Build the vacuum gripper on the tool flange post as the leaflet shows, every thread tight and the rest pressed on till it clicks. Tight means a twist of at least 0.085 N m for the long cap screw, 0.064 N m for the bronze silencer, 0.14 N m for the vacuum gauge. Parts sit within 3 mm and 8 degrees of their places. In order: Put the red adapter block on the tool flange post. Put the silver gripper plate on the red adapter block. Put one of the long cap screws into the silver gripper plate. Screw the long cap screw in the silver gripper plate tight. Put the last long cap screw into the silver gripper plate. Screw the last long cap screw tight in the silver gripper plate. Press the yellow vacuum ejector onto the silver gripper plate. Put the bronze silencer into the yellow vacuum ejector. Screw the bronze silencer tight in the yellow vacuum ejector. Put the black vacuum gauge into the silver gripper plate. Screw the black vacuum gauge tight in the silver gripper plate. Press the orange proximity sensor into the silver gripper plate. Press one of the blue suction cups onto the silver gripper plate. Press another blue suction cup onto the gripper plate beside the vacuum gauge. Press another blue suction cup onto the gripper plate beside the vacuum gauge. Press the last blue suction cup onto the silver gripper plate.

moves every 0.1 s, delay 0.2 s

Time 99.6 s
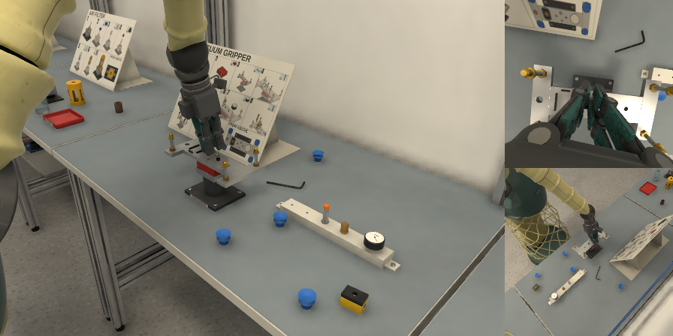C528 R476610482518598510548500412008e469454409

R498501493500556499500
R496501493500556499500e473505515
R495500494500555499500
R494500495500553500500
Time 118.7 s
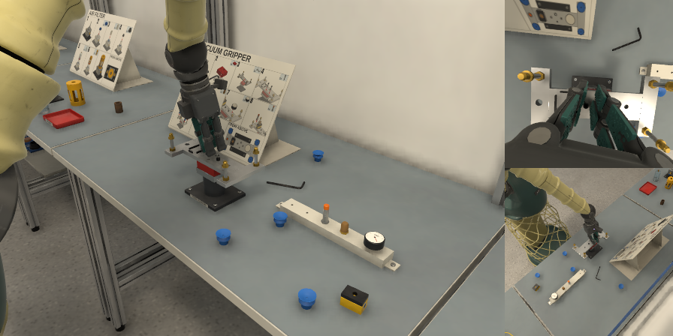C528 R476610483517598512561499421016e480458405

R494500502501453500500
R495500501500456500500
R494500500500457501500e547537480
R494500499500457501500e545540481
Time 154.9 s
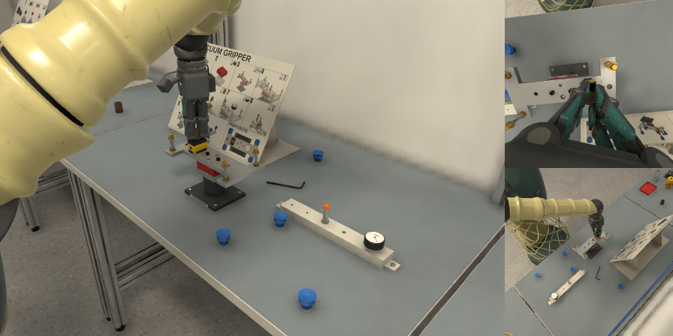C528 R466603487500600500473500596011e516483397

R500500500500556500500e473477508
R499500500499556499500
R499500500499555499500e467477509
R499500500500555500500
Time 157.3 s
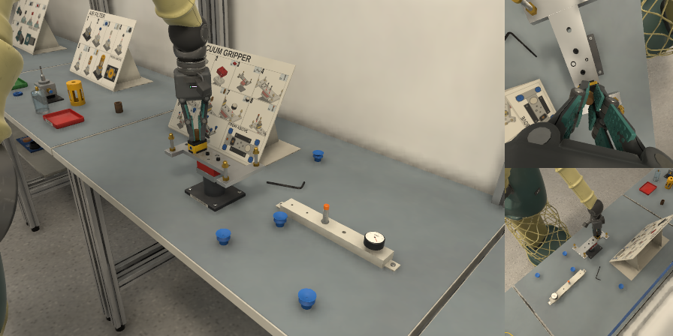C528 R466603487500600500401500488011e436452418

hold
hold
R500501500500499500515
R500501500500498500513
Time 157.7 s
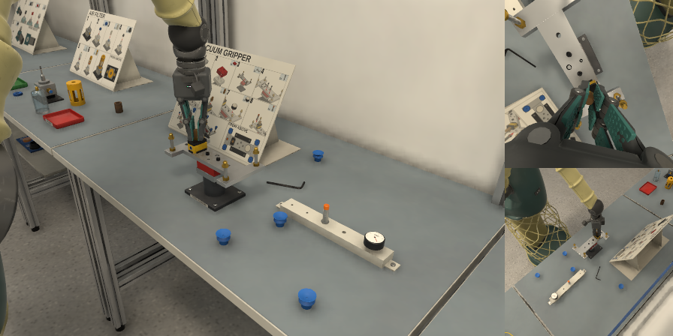C528 R466603487500600500400500501011e435452418

R500500500500491500500
R500499500500482500500
R500499499500468501500
R500499499500455501500
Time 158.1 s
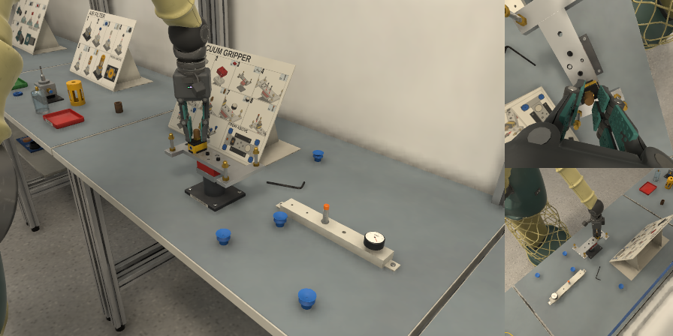C528 R466604487500600499400500495024e436452418

R500500500500448500500e542499488
R500500500500445500500
R500499500500445500500
R499499501500445500500
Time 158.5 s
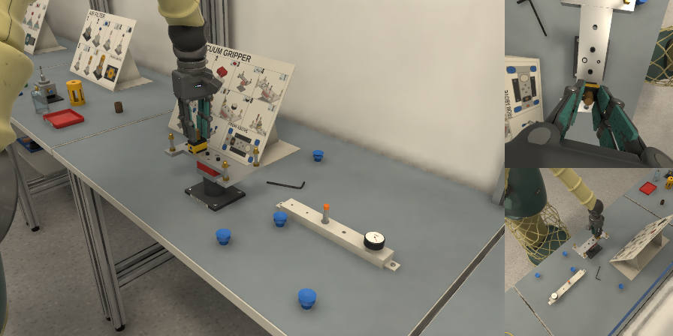C528 R466603487500600500422500437024e450452414

R499499500500445501500e546510488
R500500500500445501500
R501500500500445500500e545515488
R499500500500445500500
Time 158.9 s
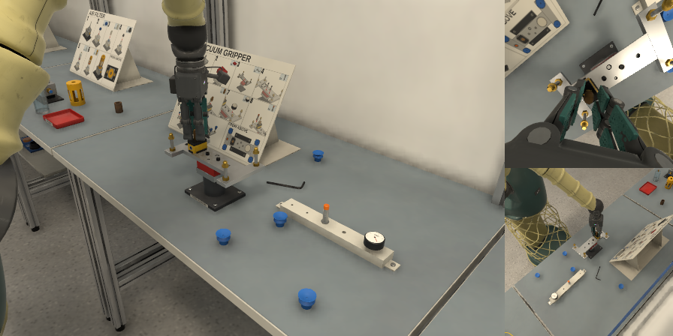C528 R466603487500600500497500400024e469454409

R499500501500445500500
R500500500500445500500e540521490
R500500500500445500500
R501500500500445500500e537524491
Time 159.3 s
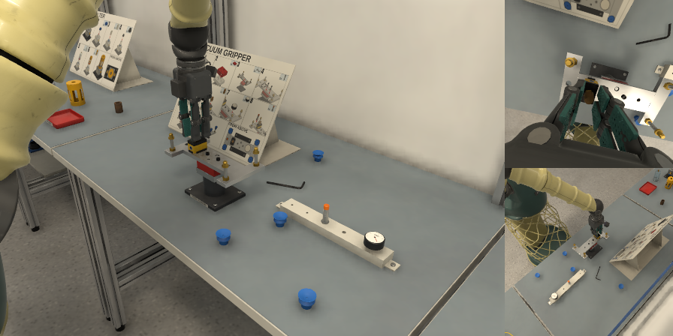C528 R466603487500600500574500433024e487461404

R500500500500444500500
R499500500500444500500e531525493
R499501500500445500500
R500501500500445500500e525525494
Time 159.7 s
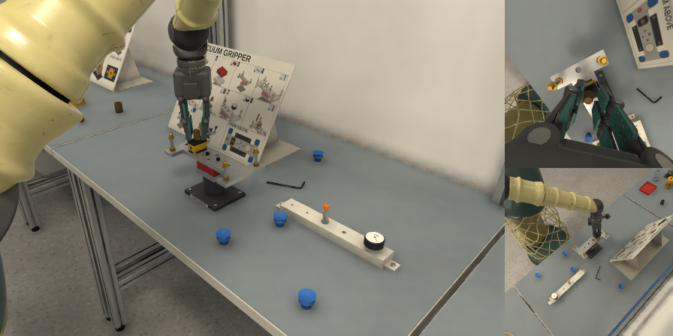C528 R466603487500600500599500512024e504472400

R499500500500446500500
R499500500500447500500e520523495
R499500500500447500500
R500500500500447500500e517521496
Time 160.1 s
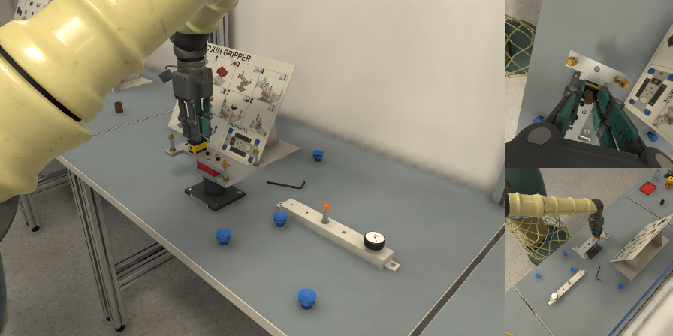C528 R466603487500600500557500582024e515482397

R500500500500447500500
R500501500500447500500e513519497
R499500500500448500500
R500499500500449500500e511518497
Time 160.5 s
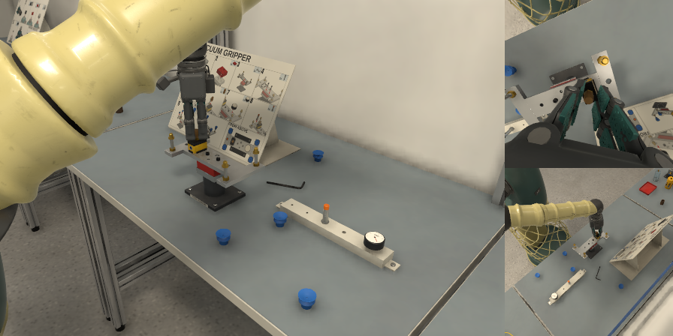C528 R466603487500600500478500598024e522491395

R499499500500449500500
R499500500500450500500e509516499
R499500500500450500500
R500501500500449500500e507514499
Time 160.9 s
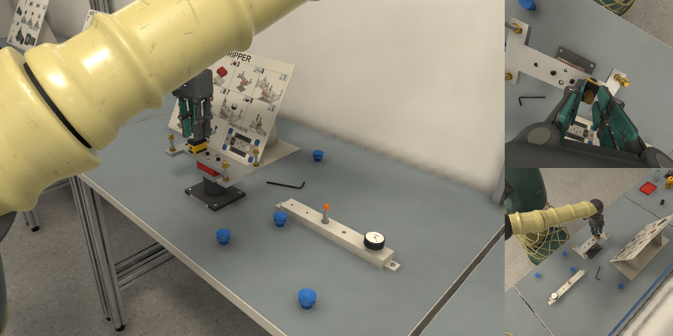C528 R466603487500600500415500553024e527499394

R500501500500454500500
R500500500500467500500e505510499
R499499500500481500500
R500501500500492500500
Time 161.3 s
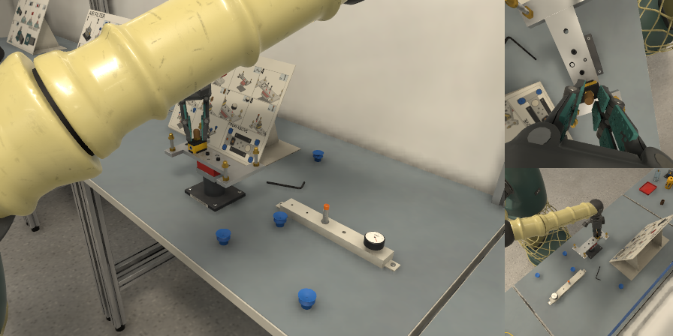C528 R466603487500600500402500481024e530505394

R500500500500498500500
hold
hold
hold
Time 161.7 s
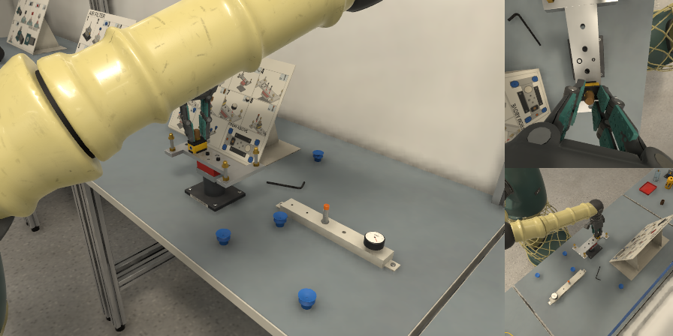C528 R466603487500600500407500463024e531506394

R499500500500500500484
R499499500500502500500
R500499500500508500500
R500499500500517500500
R500499500500532500500e496493501
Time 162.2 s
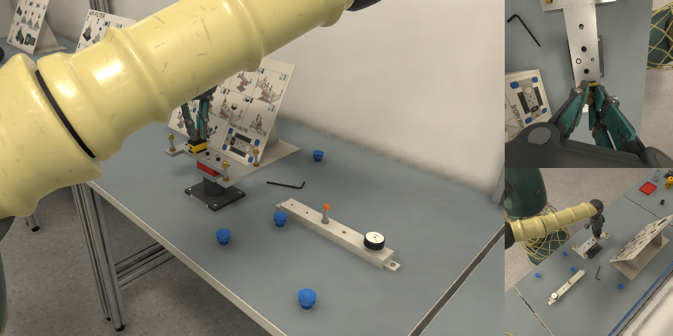C528 R466603487500600500406500466012e531506394

R500500500500545500496
R500500500500550500500e493488502
R499501500500550499500
R499501500500550499500e491486503
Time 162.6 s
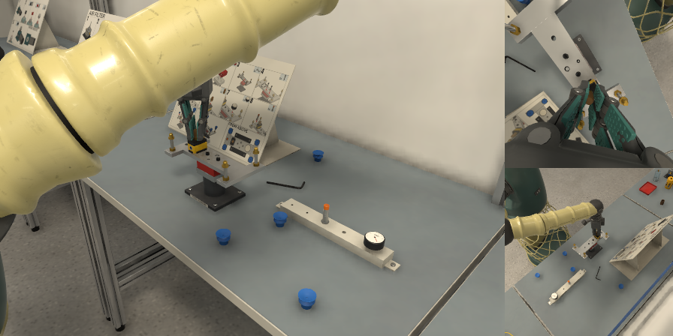C528 R466603487499600500402499520011e529503394

R500501500500550500500
R500501500500551501500e491485502
R500501500500551500500e490484503
R500501500499551500500
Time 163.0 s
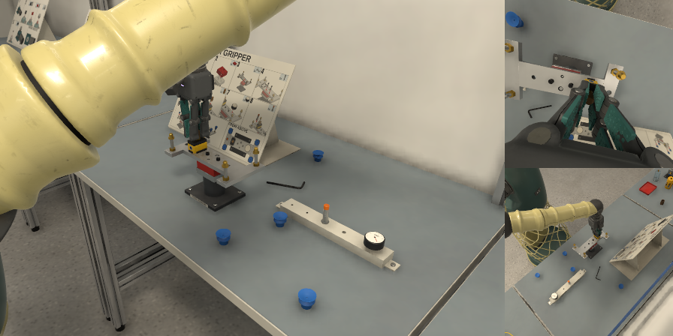C528 R466603487499600500444499583011e525496395

R500501500499552500500e486482504
R500501500500553499500
R500501500500553499500e483480504
R499501500500553500500
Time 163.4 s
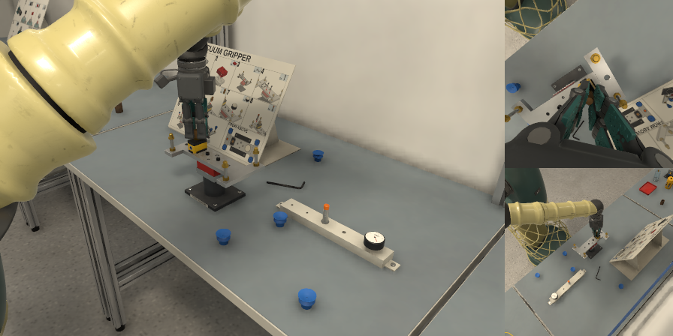C528 R466603487500600500520500598011e520489396

R500501500500554500500e480479506
R500501500500555500500
R499501500499555500500e474476507
R499500500499555500500
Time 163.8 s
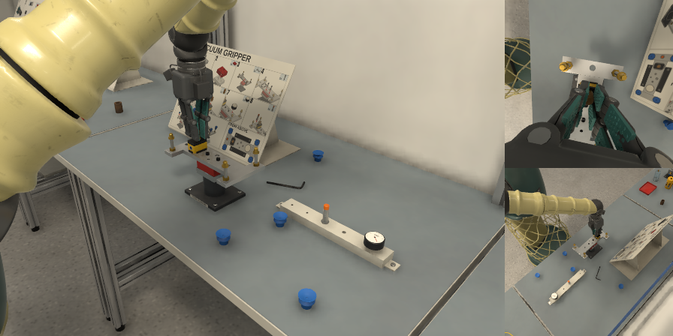C528 R466603487500600501586500551011e512479398

R499500500500556500500e469476508
R499501499500556499500
R499501499499555500500e464478510
R499500500499555500500e463481510
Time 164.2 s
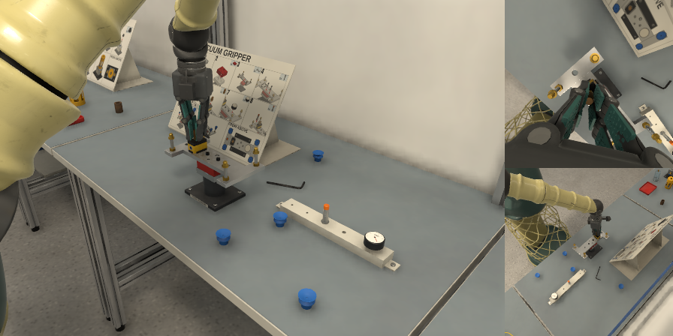C528 R466603487500600501595500468011e499469401

R499500500499556500500
R499501500500556500500e458483512
R499501500500555499500
R500501500499555499500e458487512
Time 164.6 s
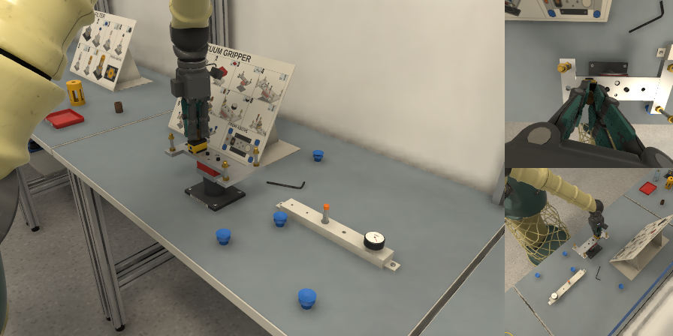C528 R466603487499600500537500407011e483459405

R500501500499555500500
R500501499500555500500
R500501499500555499500e455494512
R500501500499555499500
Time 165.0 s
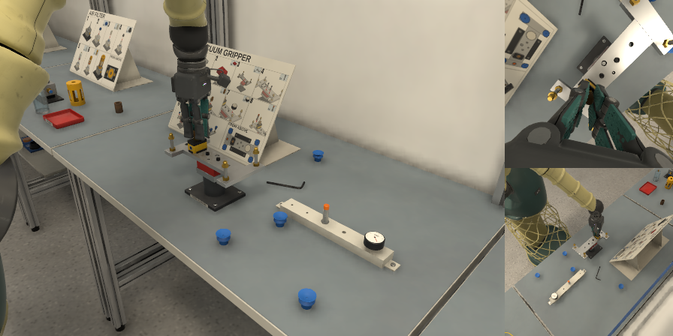C528 R466603487499600500454500411011e465454410

R500501500499553500500
R500501500500547500500e463501510
R499501500500534499500
R499501500500521499500
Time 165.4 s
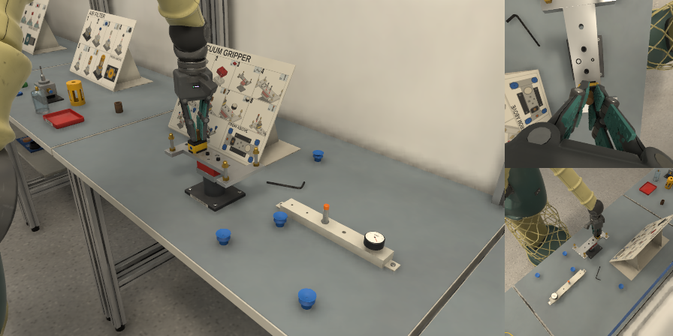C528 R466603487499600500404499473011e446452415

R500501500500510500500
hold
hold
R500500500499499500514
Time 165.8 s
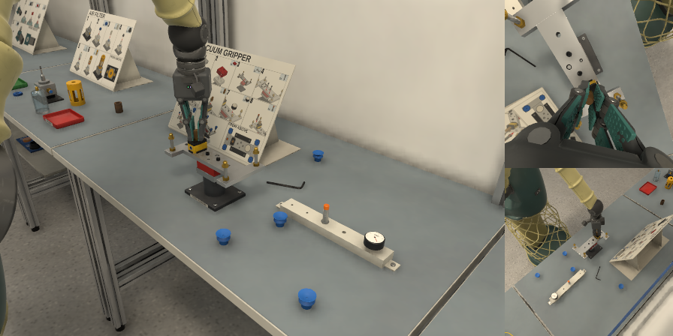C528 R466603487500600500400500501011e437452417

R499500500499497500513
R499500500500491500500e510498497
R499500500500482500500
R500500499500468500500
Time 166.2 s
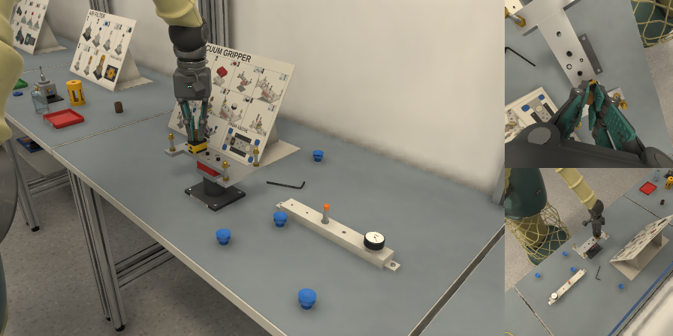C528 R466603487500600500400500498011e437452417

R499500500500455500500
R500500500500448500500e543501489
R500500500500445500500
R500499500500445501500
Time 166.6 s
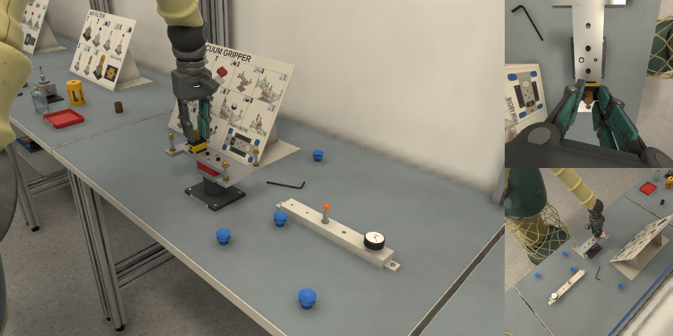C528 R466603487500600500416500446024e447452415

R500499500500445501500e545508488
R500500500500444500500e545511488
R500500500500445500500
R500500499500445500500e543515489
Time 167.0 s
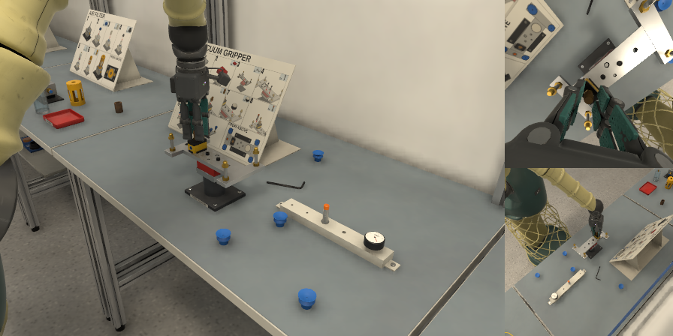C528 R466603487500600500487500401024e466454409

R499500500500445500500
R500500500500445500500e541520490
R500500500500445500500
R500500500500445500500e538524490
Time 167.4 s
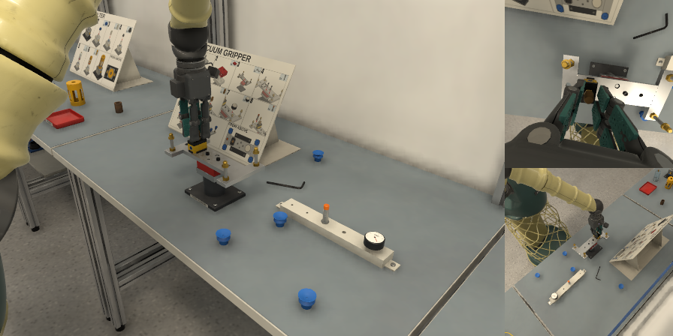C528 R466603487500600500566500425024e485460405

R499500500500445500500
R500501500500445500500e532525493
R500501500500445500500
R500500500500446500500e527525494
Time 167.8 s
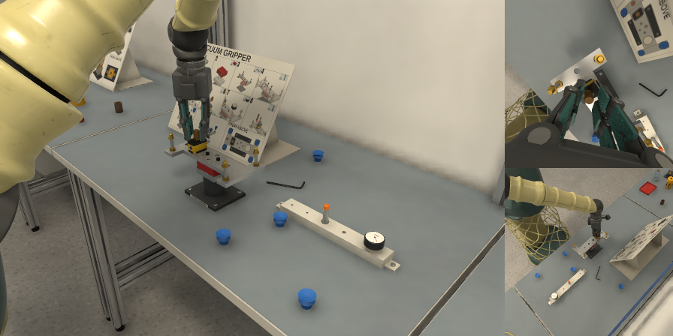C528 R466603487500600500600500501024e501470400

R499500500500447500500
R500500500500447500500e521523495
R500500500500447500500
R500500500500447500500e517522496
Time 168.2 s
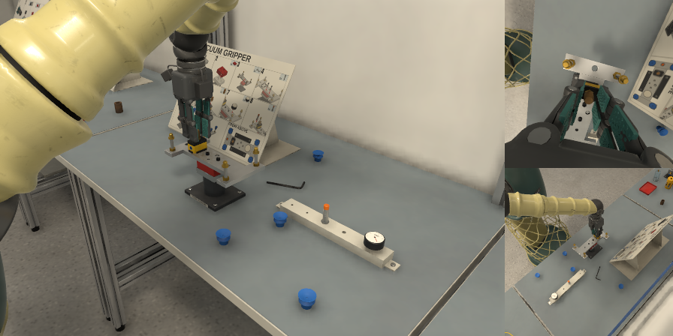C528 R466603487500600500567500575024e513481398

R499500500500447500500
R499500500500448500500e514520497
R499500500500449500500
R500501499500450500500e512518497
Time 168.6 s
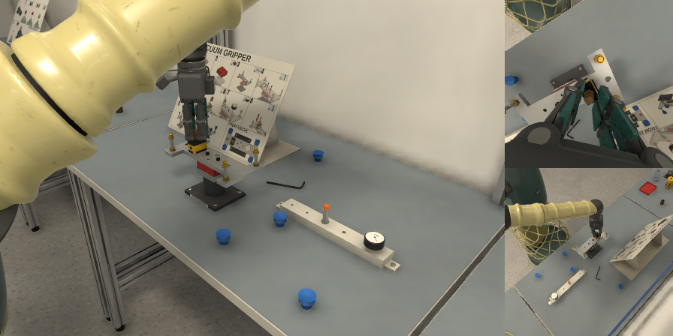C528 R466603487500600500491500600024e521490396

R500500500500450500500
R499501500500449500500e509516499
R499500501500449500500
R500500500500450500500e508515498
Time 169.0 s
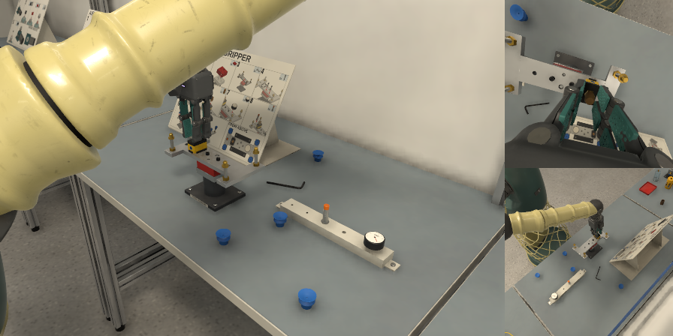C528 R466603487500600500423500564024e526498395

R500500500500450500500
R500500499500452500500e506513499
R500499500500464500500
R499500500500478500500
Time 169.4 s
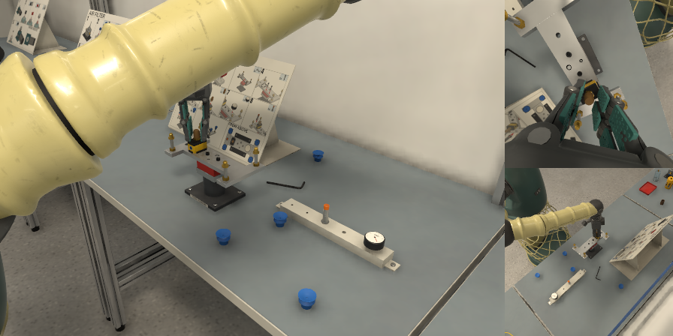C528 R466603487500600500400500492024e529504394

R499500500500490500500
R500500500500497500500
hold
hold
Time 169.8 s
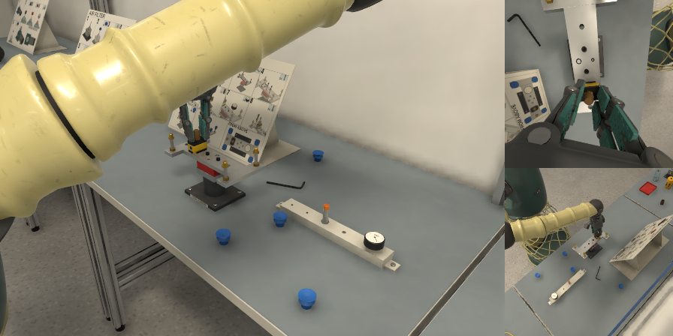C528 R466603487500600500407500463024e531506394

hold
R499499500500500500484
R499499500500502500500e501503500
R499500500500509500500
R500500500500517500500
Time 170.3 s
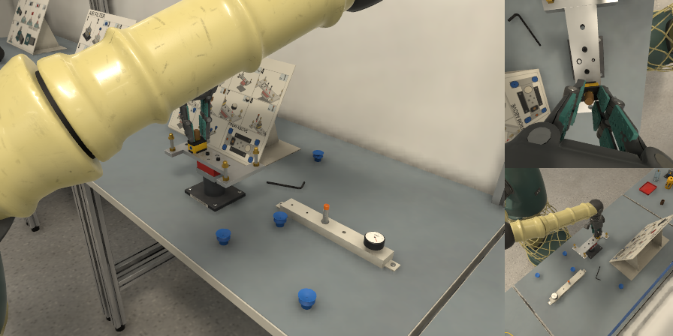C528 R466603487500600500407500463021e531506393

R500500500500531500500e496492501
R500500500500545500500
R500501500500550500496e494489502
R500501500500551500500
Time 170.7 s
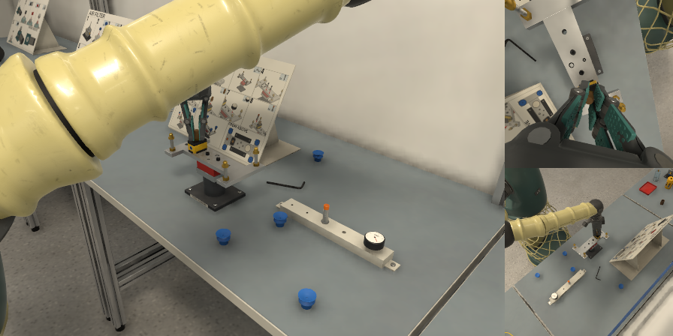C528 R466603487500600500400500500011e530505394

R499501500500551500500e492487503
R499501500500550500500
R499501500500550500500e490484503
R499502500499551500500
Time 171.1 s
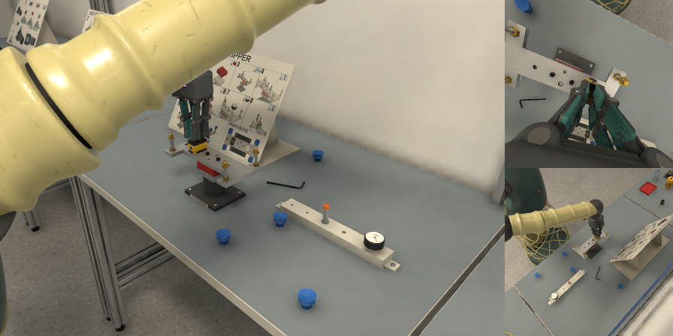C528 R466603487500600500429500571011e527499394

R499502500499551500500e488484504
R499502500500552500500
R500502500500552500500e486482504
R500502500500552500500e485482505
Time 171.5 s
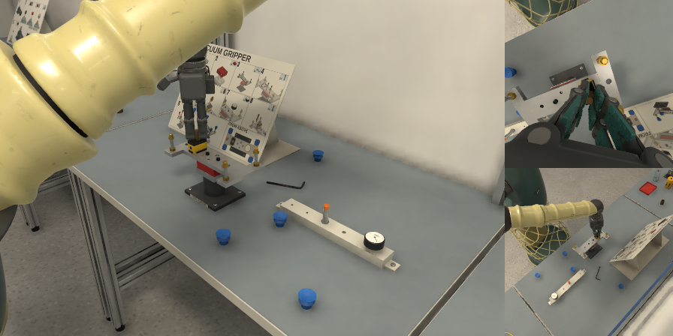C528 R466603487500600500500500600011e522492396

R500502500499553500500e483481505
R499502500499553499500e480480506
R499501500500553499500
R499501500500554500500e475476507
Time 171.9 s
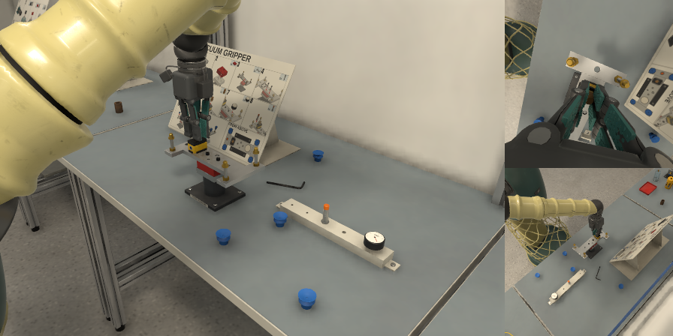C528 R466603487499600500573500568011e515483397

R499501500500555500500
R499501500499556500500e471477509
R499501500499556500500
R500502500500556500500e465478509
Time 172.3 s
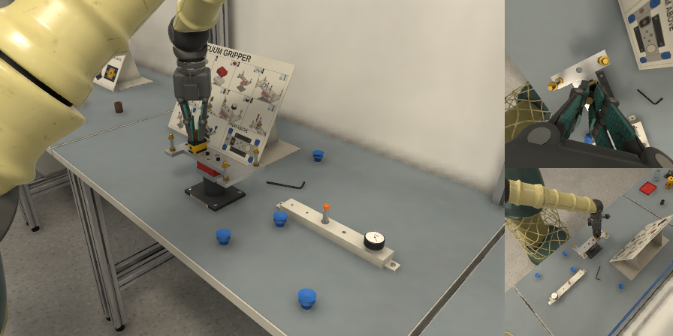C528 R466603487500600501600500491011e504472400

R499502500500555500500
R499502499499555500500e461480512
R499502499499556499500e459482512
R500502499499556499500
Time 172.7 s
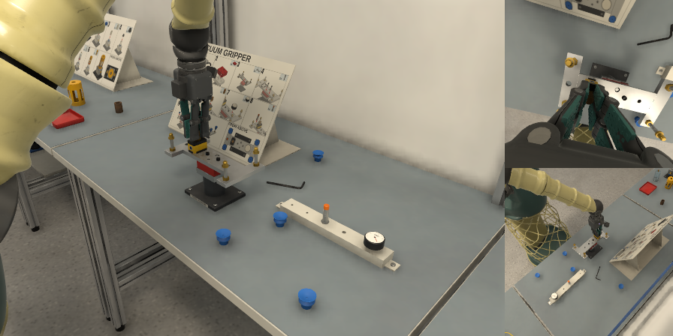C528 R466603487499600501559501419011e490463403

R500502499499555500500
R500502500500555500500e456488513
R500502500499555499500
R500501500499556499500e455493514
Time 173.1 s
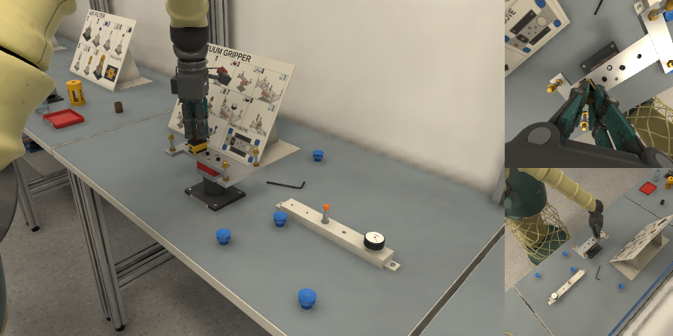C528 R466603487499600500477500403011e472455408

R499501500499556499500
R500501499500554499500
R500501500500549499500e462500510
R499501500500536500500
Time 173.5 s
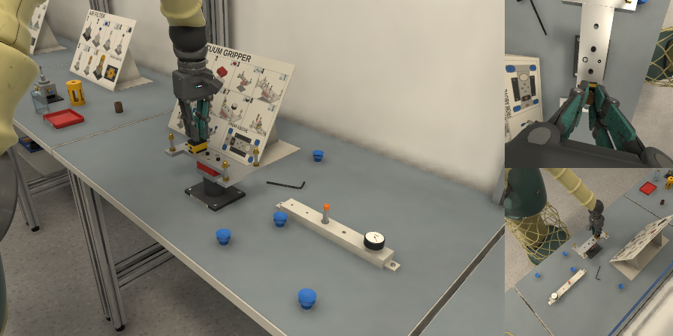C528 R466604487500600500411499454012e453452413

R500501500500522500500
R500501499500511500500
hold
hold
